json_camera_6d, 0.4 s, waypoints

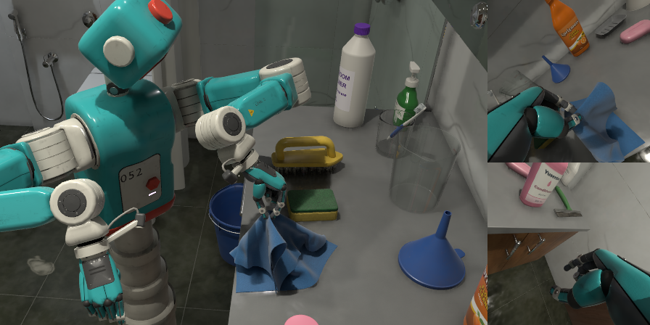R -170 204 661, 8 80 60, 34 55 -76, 15, tips 10 13 82, 9 48 83, 4 29 49, -7 26 43, -14 26 39. L 41 84 782, -2 93 36, -100 0 -6, 0, tips 11 -27 81, 11 -36 82, 4 -30 41, -7 -29 37, -15 -28 33. Camera 654, 1 -82 -58
{"right": {"position": [-0.170, 0.204, 0.661], "rotation": [0.936, -0.265, 0.232, 0.344, 0.545, -0.765], "gripper": 0.015, "thumb": [0.010, 0.013, 0.082], "index": [0.009, 0.048, 0.083], "middle": [0.004, 0.029, 0.049], "ring": [-0.007, 0.026, 0.043], "little": [-0.014, 0.026, 0.039]}, "left": {"position": [0.041, 0.084, 0.782], "rotation": [0.057, 0.357, -0.932, -0.998, 0.003, -0.060], "gripper": 0.000, "thumb": [0.011, -0.027, 0.081], "index": [0.011, -0.036, 0.082], "middle": [0.004, -0.030, 0.041], "ring": [-0.007, -0.029, 0.037], "little": [-0.015, -0.028, 0.033]}}

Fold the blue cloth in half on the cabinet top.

{"right": {"position": [-0.170, 0.205, 0.661], "rotation": [0.935, -0.267, 0.232, 0.346, 0.544, -0.765], "gripper": 0.015, "thumb": [0.010, 0.013, 0.082], "index": [0.009, 0.048, 0.083], "middle": [0.004, 0.029, 0.048], "ring": [-0.007, 0.026, 0.043], "little": [-0.014, 0.026, 0.039]}, "left": {"position": [-0.034, 0.086, 0.768], "rotation": [-0.067, 0.229, -0.971, -0.991, -0.128, 0.038], "gripper": 0.000, "thumb": [0.012, -0.037, 0.077], "index": [0.013, -0.025, 0.077], "middle": [0.004, -0.030, 0.041], "ring": [-0.007, -0.028, 0.037], "little": [-0.014, -0.028, 0.033]}}
